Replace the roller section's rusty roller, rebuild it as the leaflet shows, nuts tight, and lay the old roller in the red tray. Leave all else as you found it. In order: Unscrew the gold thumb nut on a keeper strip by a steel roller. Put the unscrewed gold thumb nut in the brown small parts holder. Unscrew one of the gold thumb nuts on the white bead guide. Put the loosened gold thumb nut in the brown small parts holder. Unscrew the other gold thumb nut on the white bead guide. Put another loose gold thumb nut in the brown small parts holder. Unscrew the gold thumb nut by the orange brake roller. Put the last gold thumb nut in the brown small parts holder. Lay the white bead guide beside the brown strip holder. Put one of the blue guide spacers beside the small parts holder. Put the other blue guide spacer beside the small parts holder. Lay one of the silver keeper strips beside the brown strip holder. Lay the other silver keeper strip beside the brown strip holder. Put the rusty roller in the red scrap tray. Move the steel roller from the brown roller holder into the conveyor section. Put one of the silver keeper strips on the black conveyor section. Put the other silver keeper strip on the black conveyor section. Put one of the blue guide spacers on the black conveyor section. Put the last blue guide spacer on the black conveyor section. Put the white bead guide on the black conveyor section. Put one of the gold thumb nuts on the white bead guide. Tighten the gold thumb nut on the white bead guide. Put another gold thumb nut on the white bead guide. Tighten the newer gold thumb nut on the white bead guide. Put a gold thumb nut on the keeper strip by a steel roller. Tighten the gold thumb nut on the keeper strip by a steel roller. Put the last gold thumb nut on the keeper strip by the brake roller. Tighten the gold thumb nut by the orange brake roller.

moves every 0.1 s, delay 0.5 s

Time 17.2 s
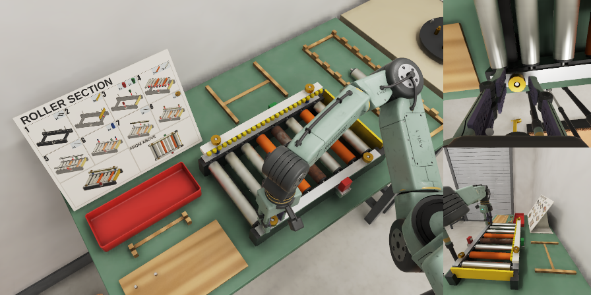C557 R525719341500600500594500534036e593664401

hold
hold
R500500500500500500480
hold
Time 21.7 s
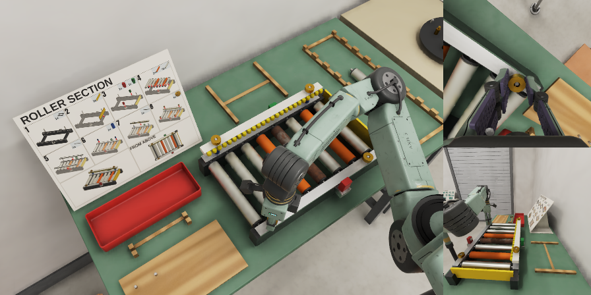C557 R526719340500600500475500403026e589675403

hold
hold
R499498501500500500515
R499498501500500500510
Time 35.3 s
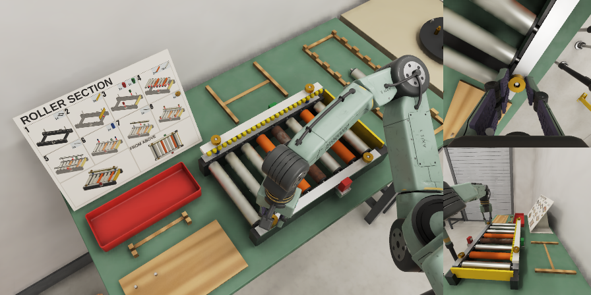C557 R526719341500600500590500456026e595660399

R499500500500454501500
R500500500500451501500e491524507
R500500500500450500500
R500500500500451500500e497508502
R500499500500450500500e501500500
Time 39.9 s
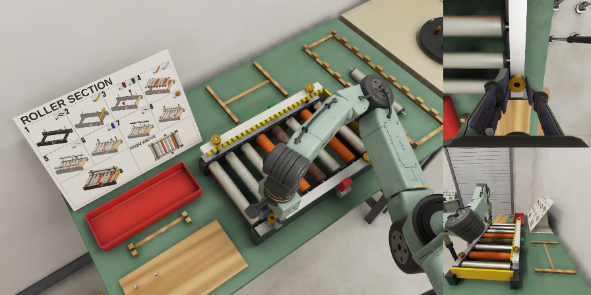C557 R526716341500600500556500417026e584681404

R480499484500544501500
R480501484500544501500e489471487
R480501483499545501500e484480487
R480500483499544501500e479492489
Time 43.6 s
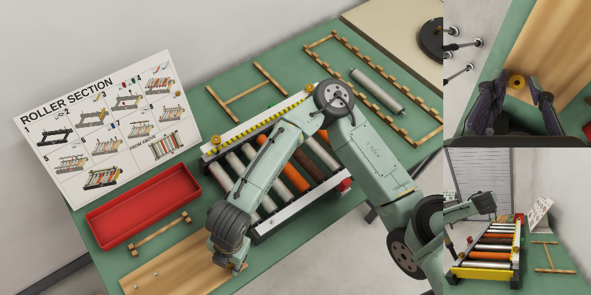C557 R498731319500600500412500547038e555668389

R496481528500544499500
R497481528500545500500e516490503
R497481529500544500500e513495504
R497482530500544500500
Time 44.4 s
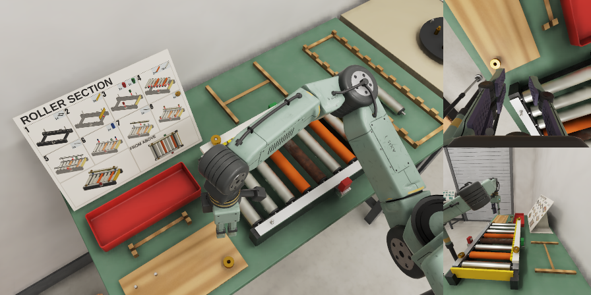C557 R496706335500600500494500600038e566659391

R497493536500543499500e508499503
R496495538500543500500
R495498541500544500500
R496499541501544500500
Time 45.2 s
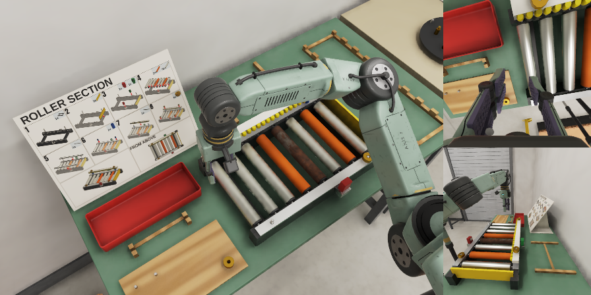C557 R493695364500600499596500528038e576656393

R498513527501538500500
R499518512501526500500
R499515502501514501500
R499507500
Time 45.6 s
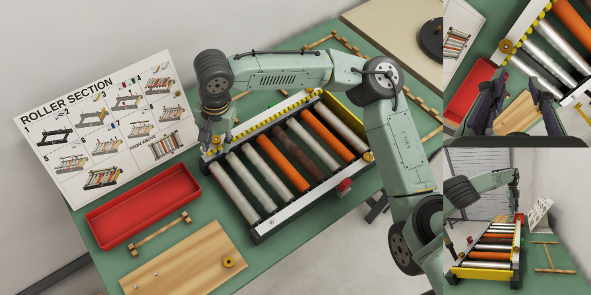C557 R491695382500600500593500462038e578655394

R500502500500501500500
hold
hold
R500502499500503500500
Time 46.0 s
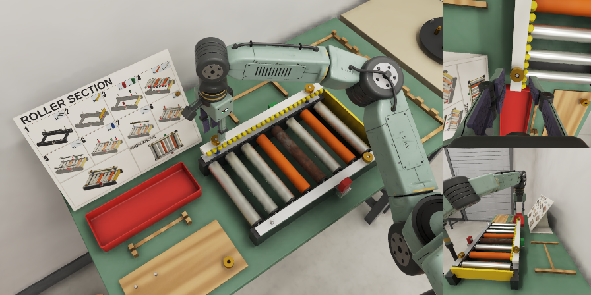C557 R490700394500600500559499419038e578656394

R501505499500508500500
R501509500500513500500
R500511500500515500500
R500510500500513500500
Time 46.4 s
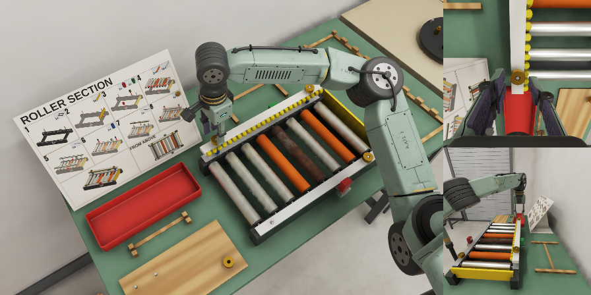C557 R490702394500600500555500417038e579657395

R500506499500509500500
R500502500
R500501500500501500500
hold
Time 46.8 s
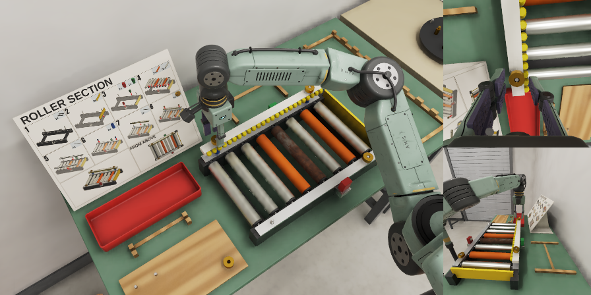C557 R490704393500600500546500411038e579657395

hold
R500499500500500500478
hold
hold
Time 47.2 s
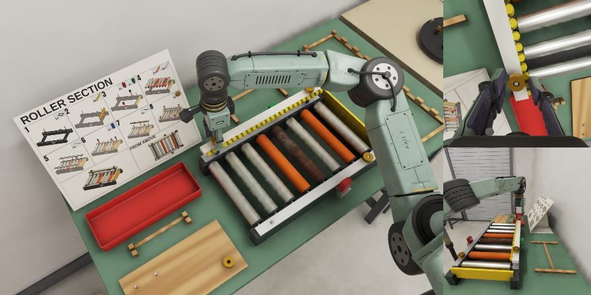C557 R490707393500600500533500406038e580658395

hold
hold
hold
hold
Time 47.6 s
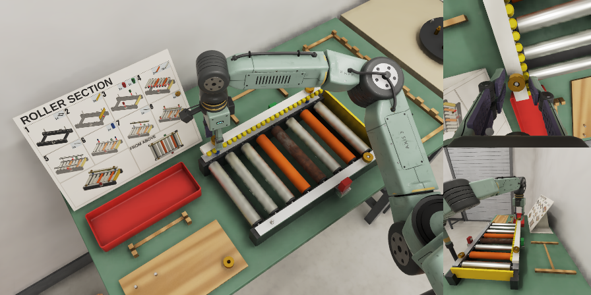C557 R490707393500600500532500405036e580658396

hold
hold
hold
R500500500500488500500e501500500
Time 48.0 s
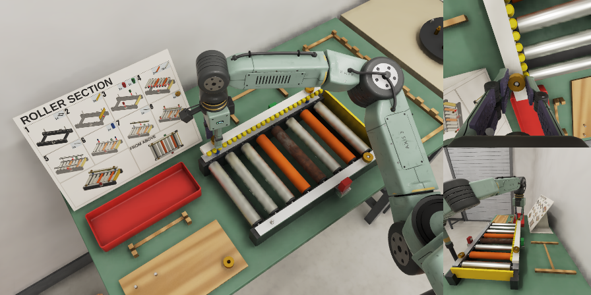C557 R490707393500600500532500405026e580658395

R500500500500475500500
R500500500500463500500
R499500499500455500500e499510504
R499500499500451500500
R499500500500451501500e498511504
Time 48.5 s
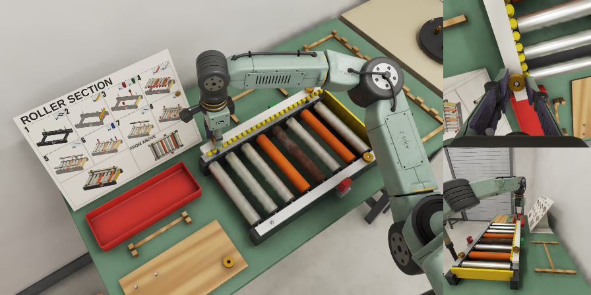C557 R490707393500600500532500405026e580658395

R500500500500451501500
R499500499500449500500e498510503
R499500499500450500500
R499500499500450500500e498509502
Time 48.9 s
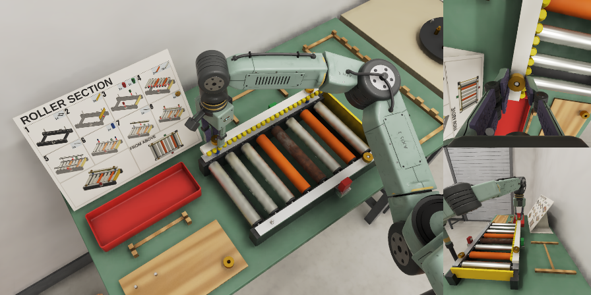C557 R490707393500600500576500435026e579661397

R499500499500449500500
R499500499500450500500e498509502
R499500499500450500500
R499500499500449500500e501497499
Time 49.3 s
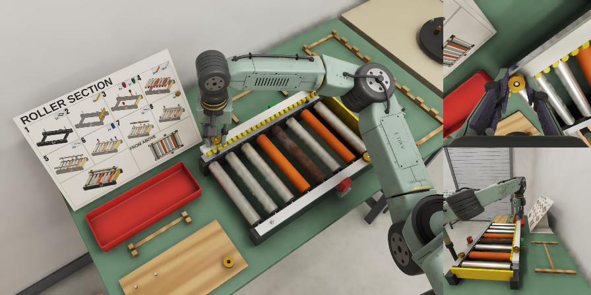C557 R490707393500600500600500504026e578666398

R499500498500450500500e502493498
R499500498500449500500
R499500498500449500500e498506502
R500500498500450500500e501495499
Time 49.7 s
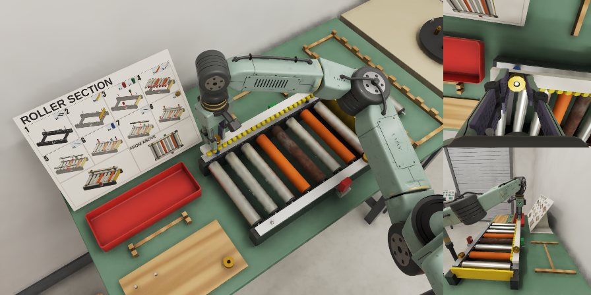C557 R490707394500600500569500572026e577670399

R500500498500450500500e502494498
R500500498500450500500
R500500498500450500500e498506502
R500500498500449500500e501495499
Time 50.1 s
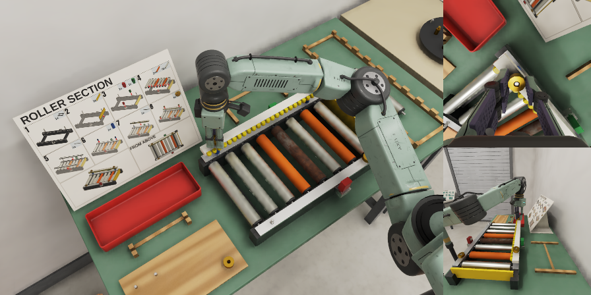C557 R490707394500600500500500600026e577670399

R500500498500449500500e502494499
R500500499500450500500
R500500499500450500500e499506502
R500500499500449500500e502495499
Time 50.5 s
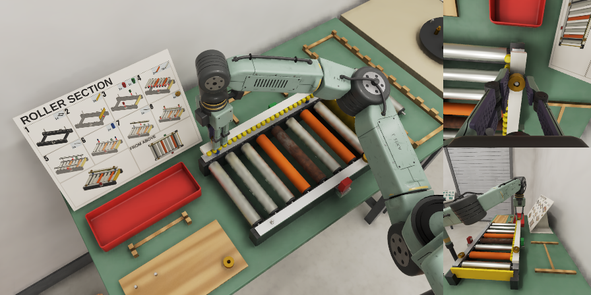C557 R490707394500600500431500572026e577670399

R500499499500450500500e502494498
R500499499500451500500
R500499499500451500500e498507502
R500499499500451500500
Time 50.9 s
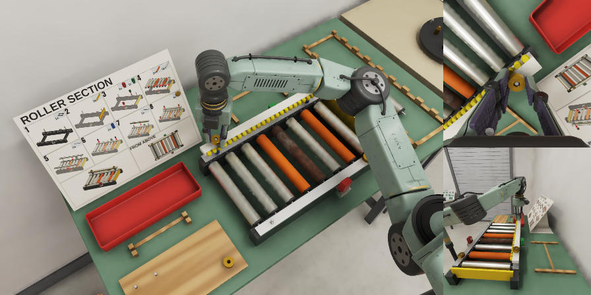C557 R490707393500600500400500505026e577670399

R500499499500459500500e498505501
R500499499500469500500
R500499499500484500500
R500499499500495500500
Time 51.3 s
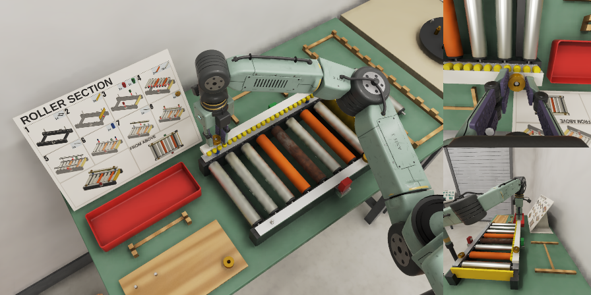C557 R490707393500600500425500434026e577670399

hold
hold
R500499499500500500514
R500499499500500500510
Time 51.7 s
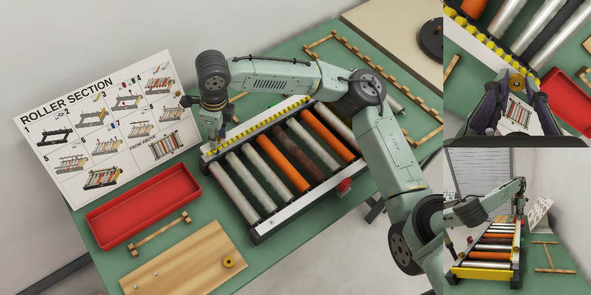C557 R490707393500600500476500403026e576673400

R500500500
hold
R500501501500507500500
R500500500500519500500
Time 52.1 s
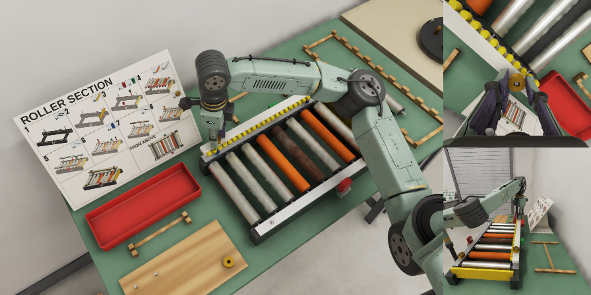C557 R490707393500600500481500402026e576673400

R500500500500533500500e503493498
R500500500500545500500
R500499500500552500500e503491498
R500499500500553500500
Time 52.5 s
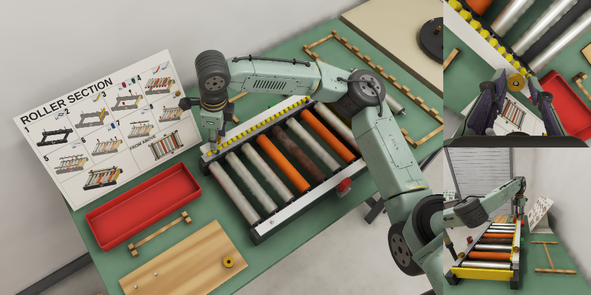C557 R490707393500600500481500402036e576673400

R500500500500553500500e504489498
R500500500500553500500
R500500500500554500500e503489497
R500500500500554500500
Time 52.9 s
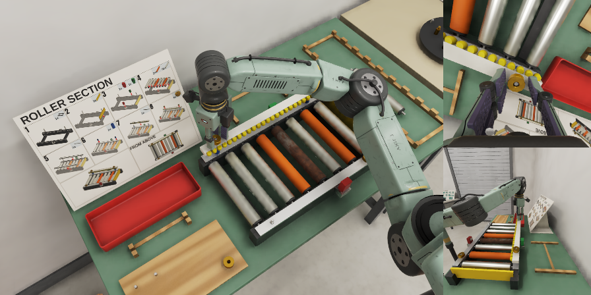C557 R490707393500600500439500421036e576671399

R500500500500553500500e503489496
R500499500500553500500
R500500500500554500500e503487495
R500500500500554501500
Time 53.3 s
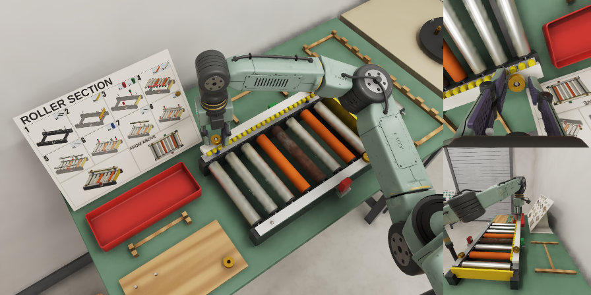C557 R490707393500600500401500490036e578667399

R500500500500554500500e501500500
R500500500499553500500
R500501500499553500500e500502501
R500500500500553500500
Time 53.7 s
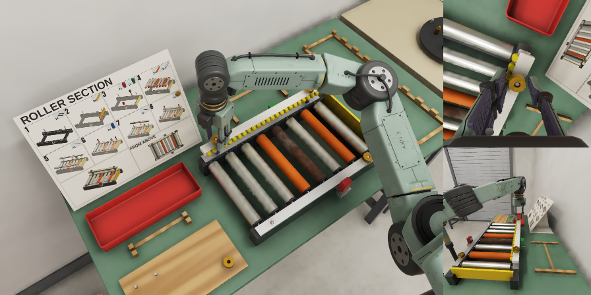C557 R490707393500600500424500565036e578662397

R500500500500554500500
R500499500500554500500e500503501
R501500500500554500500
R500501501500553500500
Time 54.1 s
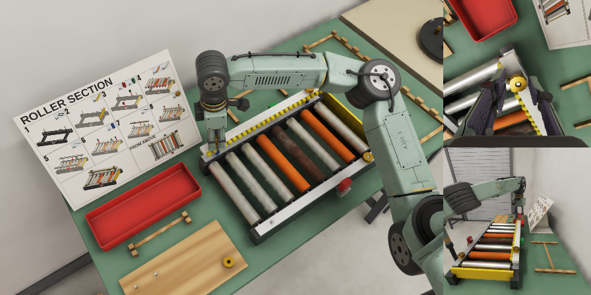C557 R490707393500600500497500600036e579660396

R500499500500553500500e500501501
R500500499499553500500
R500501500499554500500e500504502
R500500501500553500500
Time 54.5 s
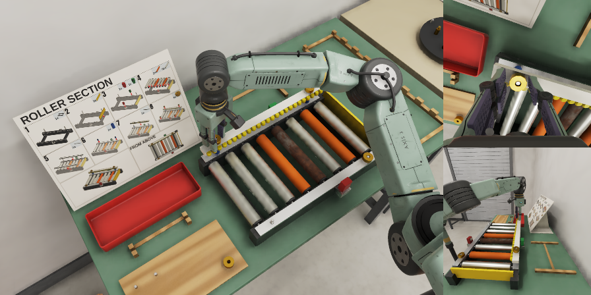C557 R490707393500600500570500571036e579660396

R500500500500553500500
R500499500500554500500
R500500500500548500500
R500500500500539500500e500502500
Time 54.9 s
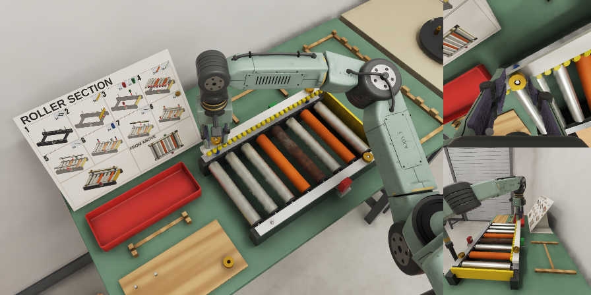C557 R490707393500600500600500498036e579660396

R500500500500525500500
R500500500500511500500
hold
hold
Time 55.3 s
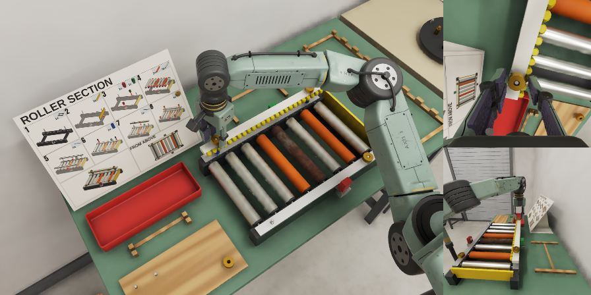C557 R490707393500600500567500426036e579658396

R500500500500500500480
hold
R500500500
hold
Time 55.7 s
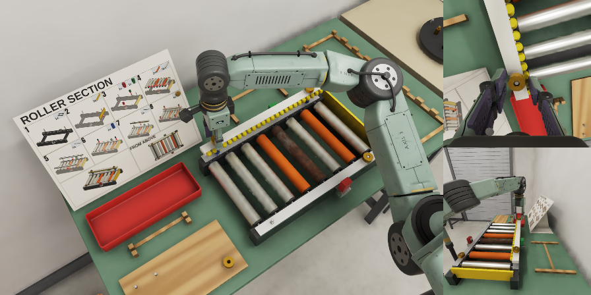C557 R490707393500600500532500405036e579658396

hold
hold
hold
hold
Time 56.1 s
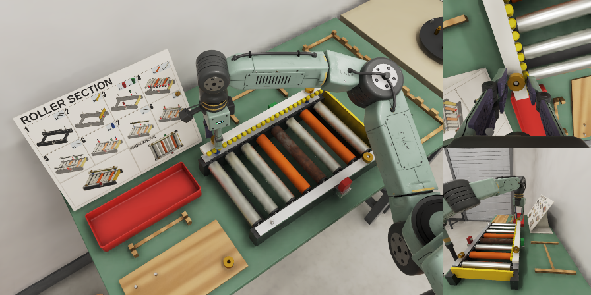C557 R490707393500600500532500405028e579658396

hold
hold
R500500500500488500500
R500500499500475500500
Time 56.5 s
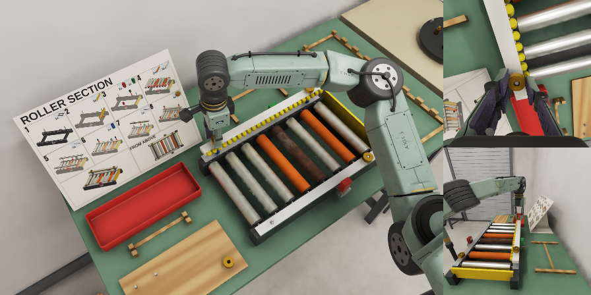C557 R490707393500600500532500405026e579658396

R500500500500463500500e499508504
R500500500500454500500
R500500500500451500500
R500500500500451500500e498510503
R500500500500450500500
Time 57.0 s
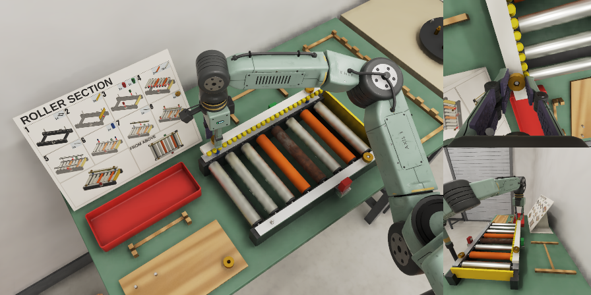C557 R490707393500600500539500408026e579659396

R499500500500450500500e497509502
R499500500500450500500
R499500499500450500500e497509502
R499500499500450500500
